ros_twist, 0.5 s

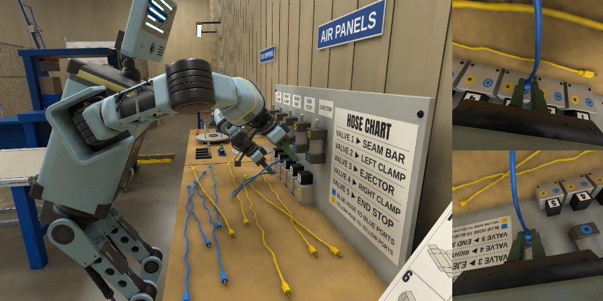R 634 -199 210, 64 0 -77, 0 100 0, 14. L 637 93 58, 65 -1 -76, 1 100 0, 14. Base. Camera 331 -1044 466, 10 96 -26, 99 -11 -3

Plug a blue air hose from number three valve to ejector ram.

right_twist: {linear: {x: 0.041, y: 0.001, z: -0.002}, angular: {x: 0.00, y: 0.00, z: 0.02}}
right_gripper: {position: 0.000}
left_twist: {linear: {x: 0.042, y: -0.001, z: 0.000}, angular: {x: -0.02, y: 0.00, z: -0.02}}
left_gripper: {position: 0.000}
cmd_vel: {linear: {x: 0.000, y: 0.000}, angular: {z: 0.000}}
